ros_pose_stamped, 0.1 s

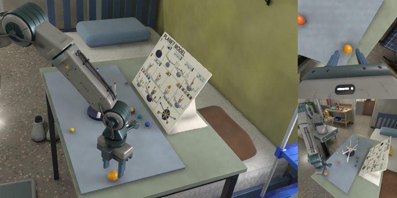R 527 -384 55, -1 0 -100, 57 -82 -1, 53. Base. Camera 326 -1138 865, 31 77 -56, 95 -31 9
pose: {position: {x: 0.5275, y: -0.3842, z: 0.0545}, orientation: {x: -0.954, y: -0.300, z: 0.004, w: 0.003}}
gripper: {position: 0.0528}
base: {forward: 0.0000, left: 0.0000, turn_left: 0.000}

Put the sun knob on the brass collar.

pose: {position: {x: 0.5265, y: -0.3842, z: 0.0384}, orientation: {x: -0.954, y: -0.300, z: 0.003, w: 0.002}}
